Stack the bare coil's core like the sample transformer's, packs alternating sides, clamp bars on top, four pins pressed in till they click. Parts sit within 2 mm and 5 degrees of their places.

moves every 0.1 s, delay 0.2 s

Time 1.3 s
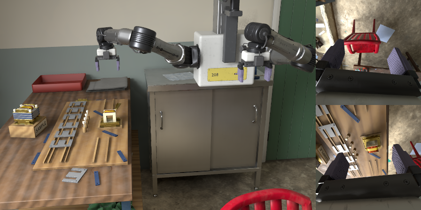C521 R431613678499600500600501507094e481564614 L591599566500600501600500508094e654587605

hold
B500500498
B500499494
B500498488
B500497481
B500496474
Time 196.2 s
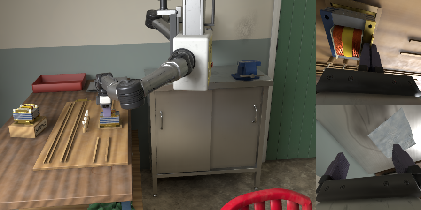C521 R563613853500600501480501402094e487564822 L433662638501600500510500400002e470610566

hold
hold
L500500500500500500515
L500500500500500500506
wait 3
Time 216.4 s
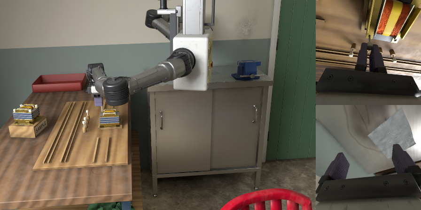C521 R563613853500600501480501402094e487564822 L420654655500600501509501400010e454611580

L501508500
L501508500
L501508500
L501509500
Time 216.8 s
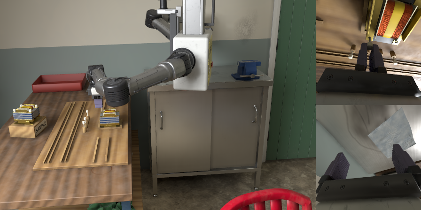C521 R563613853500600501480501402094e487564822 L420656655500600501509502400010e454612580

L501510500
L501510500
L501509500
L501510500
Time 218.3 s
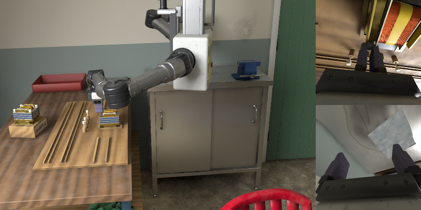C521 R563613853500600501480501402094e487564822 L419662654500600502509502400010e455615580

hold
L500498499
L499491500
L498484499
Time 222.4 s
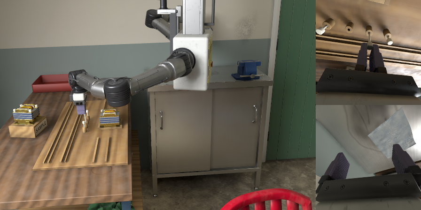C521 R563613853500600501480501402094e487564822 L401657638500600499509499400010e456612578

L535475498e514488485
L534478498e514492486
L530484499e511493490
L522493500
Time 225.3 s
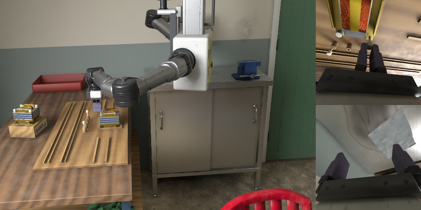C521 R563613853500600501480501402094e487564822 L421656639498600500509500400010e465609569

L500508500
L500509500
L501510500
L501510500
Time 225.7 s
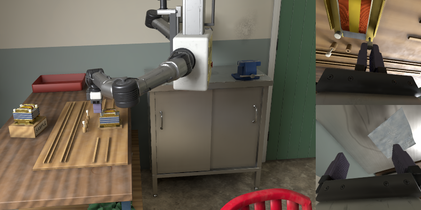C521 R563613853500600501480501402094e487564822 L421657639498600500509500400010e465610569

L501511500
L501511500
L501510500
L501510499
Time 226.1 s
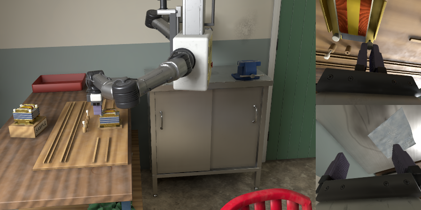C521 R563613853500600501480501402094e487564822 L421660639498600500509500400010e465611569

L501509499
hold
hold
hold
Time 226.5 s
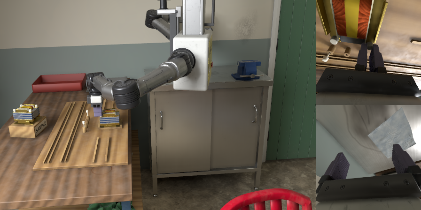C521 R563613853500600501480501402094e487564822 L421662639498600500509501400010e466611569

L500502499500500500517
L500501500
hold
L500500500499500500500
hold
L500498500
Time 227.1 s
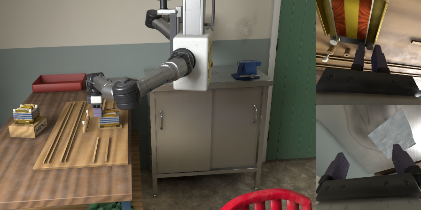C521 R563613853500600501480501402094e487564822 L421662639498600501509501400023e466611569

L500492500
L500486500
L498484502500504500500
L497487504500509500500
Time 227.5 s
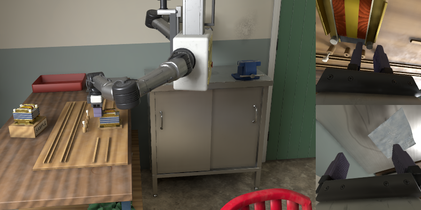C521 R563613853500600501480501402094e487564822 L421661639498600500509500400027e465611569

L496490506500518500500
L496493507499527500500e493494505
L495495509499536499500
L493496511499542499500
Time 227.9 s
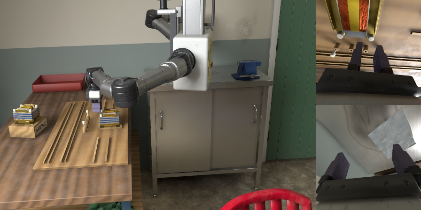C521 R563613853500600501480501402094e487564822 L420655640498600500491500400027e463609571

L492497513499544500500
L492498513499544500500
L492499513499544500500
L492500513499545500500
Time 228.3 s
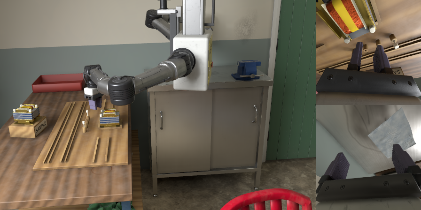C521 R563613853500600501480501402094e487564822 L417653645498600499437499422027e459609575

L492500513500545500500
L492501513500545499500e490499511
L492502513499545500500e489496512
L492502512499544500500
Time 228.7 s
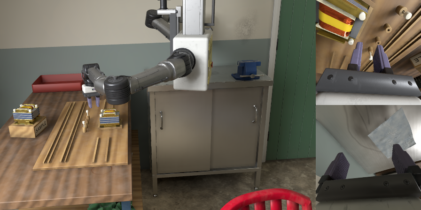C521 R563613853500600501480501402094e487564822 L413653650499600500403499475027e454609580

L492502512500544500500
L492502512500545500500
L492503513500545500500
L492503513499544500500
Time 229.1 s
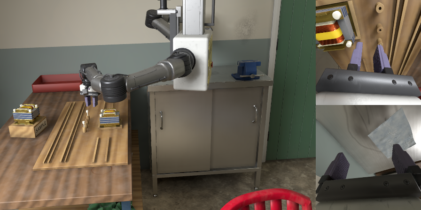C521 R563613853501600501480501402094e487564822 L410654655499600500407499538027e450609584

L493503512499544500500
L493503511500544500500
L494504509500539500500e494499509
L495504508500533500500e495497507
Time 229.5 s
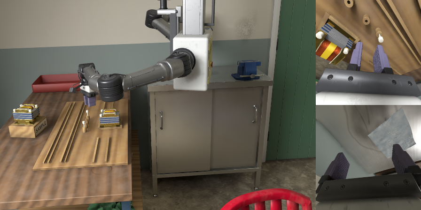C521 R563613853500600501480501402094e487564822 L407655659499600499441500581027e447610588

L496504506500523500500
L497504505500514500500
L498503503500507500500
hold
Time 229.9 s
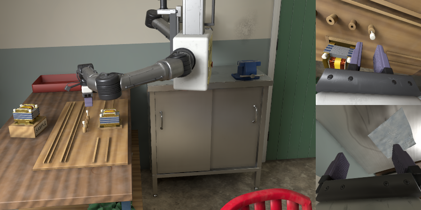C521 R563613853500600501480501402094e487564822 L404657663499600500487500599027e444609592

L500500500
hold
L500501500
L500505500
L500509501499500499500
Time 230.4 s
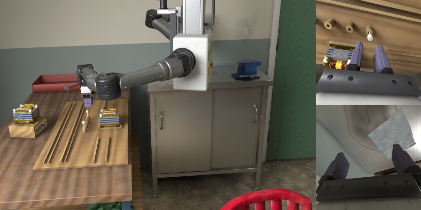C521 R563613853500600501480501402094e487564822 L404657664499600500491500600027e444610592

L500514501498500499500
L500516501498500499500
L500515500
L501511500
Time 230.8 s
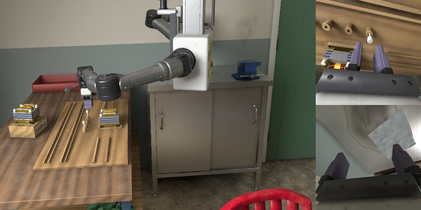C521 R563613853500600501480501402094e487564822 L404662664500600498491502600027e444612594

hold
L500502500
hold
hold
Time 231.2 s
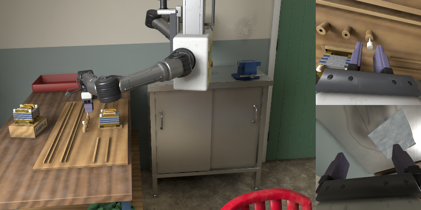C521 R563613853500600501480501402094e487564822 L404665664501600498491502600027e444613594

L500500500500500500473
hold
hold
hold
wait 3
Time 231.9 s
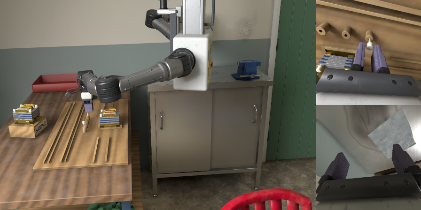C521 R563613853500600501480501402094e487564822 L404666664501600498491502600013e444613594

hold
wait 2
L500492500
L500484500
L500476500
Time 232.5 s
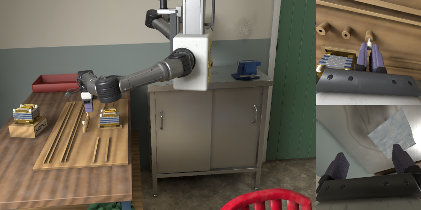C521 R563613853500600501480501402094e487564822 L404665664501600498491502600010e444613594

L503473500
L513470499
L524469496
L537472493500500500500e511486481
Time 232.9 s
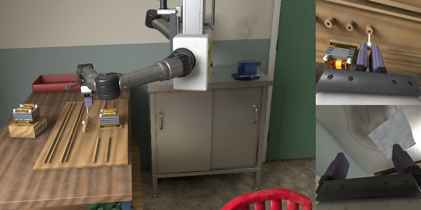C521 R563613853500600501480501402094e487564822 L405656664500600498491502600009e444610593

L546476491501500500500e514488479
L553482490e517492475
L555487489e517494477
L553493489501500499500e517495479
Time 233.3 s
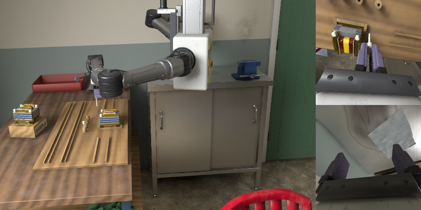C521 R563613853500600501480501402094e487564822 L424644661499600499491501600009e450604584

L548498490
L536505494
L524512497
L511516499
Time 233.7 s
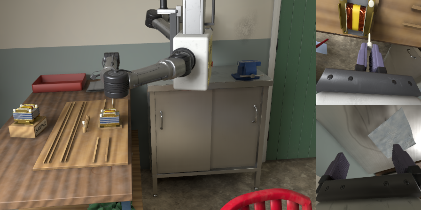C521 R563613853500600501480501402094e487564822 L441642657499600500491500600009e455603578

L504516500501500500500
L500510500
L500504500
hold
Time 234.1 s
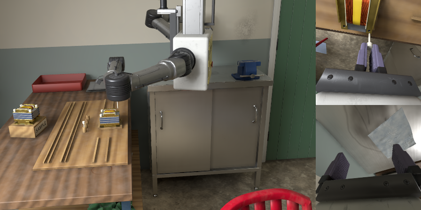C521 R563613853500600501480501402094e487564822 L446648657500600500491500600009e457605576

hold
L499501500
L499503500
L499504500
L499505500
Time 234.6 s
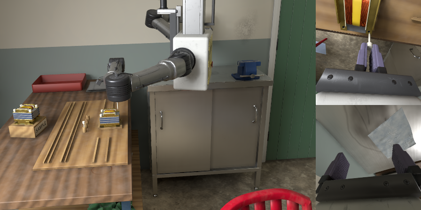C521 R563613853500600501480501402094e487564822 L446649657500600501491499600009e457606576

L499505499
L500504499
L500504500
L500505500
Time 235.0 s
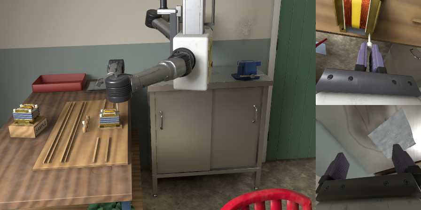C521 R563613853500600501480501402094e487564822 L445650657500600501491499600009e457607576

L499506500
L499506500
L499506500
L500506500
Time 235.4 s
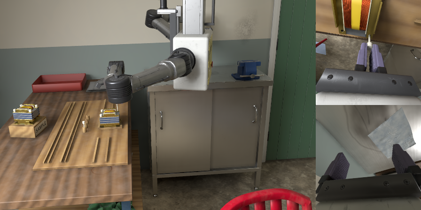C521 R563613853500600501480501402094e487564822 L445652657500600500491500600010e457607576

L500506500
L500506500
L500506500
L501507500
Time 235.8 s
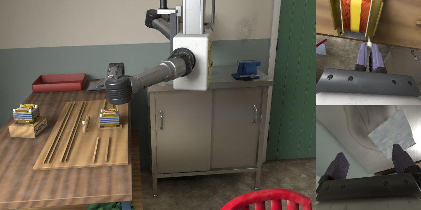C521 R563613853500600501480501402094e487564822 L445655657500600501491499600010e458609576

L501507500
L500507500
L500508500
L500509500
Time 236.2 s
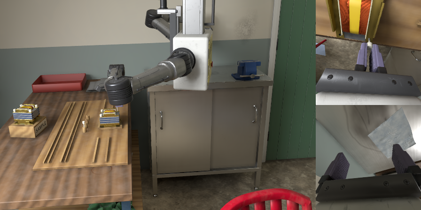C521 R563613853500600501480501402094e487564822 L445657657499600501491499600009e458610576

L501510500
L501510500
L501510500
L501510500
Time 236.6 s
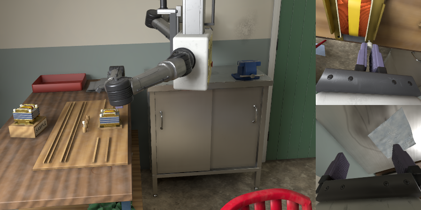C521 R563613853500600501480501402094e487564822 L445659657499600501491499600009e458610576

L501510500
L501510500
L501510500
hold
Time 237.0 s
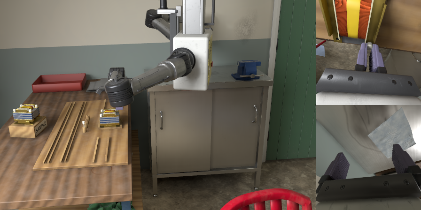C521 R563613853500600501480501402094e487564822 L445661657499600501491499600009e458612576

L500505500
L500500500500500500500
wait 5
L500500500500499499517
hold
L500499500
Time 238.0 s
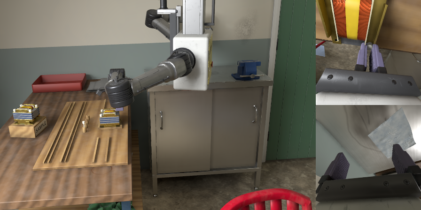C521 R563613853500600501480501402094e487564822 L445662657499600501491499600009e458612576

hold
hold
hold
L500498500
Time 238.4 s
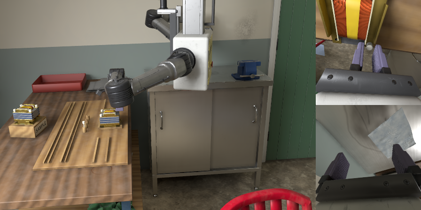C521 R563613853500600501480501402094e487564822 L445662657500600501490499600026e458612576

L500491500
L498485499
L493486495
L486490489
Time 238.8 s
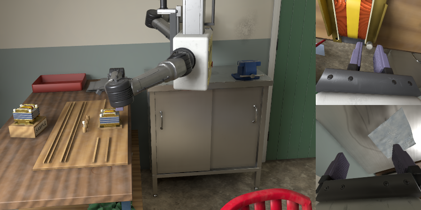C521 R563613853500600501480501402094e487564822 L445659657500600501490499600026e458611576

L476493482
L467494475
L459494469
L456495465
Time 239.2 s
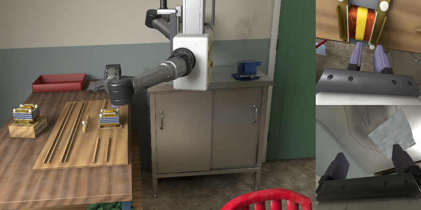C521 R563613853500600501480501402094e487564822 L438655651500600501490499600026e462608572

L454497463499500501500
L456501464
L460505469
L467509476
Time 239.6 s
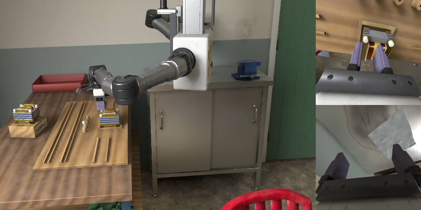C521 R563613853500600501480501402094e487564822 L420653637500600500490500600026e466607568

L477511484
L487512491
L495508496
hold
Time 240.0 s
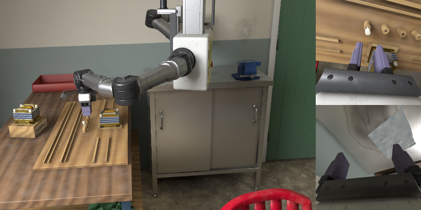C521 R563613853500600501480501402094e487564822 L408657627500600500490500600026e466608569

hold
L500507500499500499500
L499515499498500498500e495500504
L499519499e496503504
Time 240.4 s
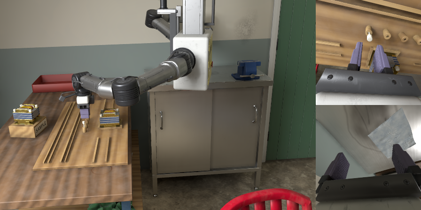C521 R563613853500600501480501402094e487564822 L408658627499600500490500600026e465608569

L498516499499500499500e497504503
L499510500
L500504500
hold
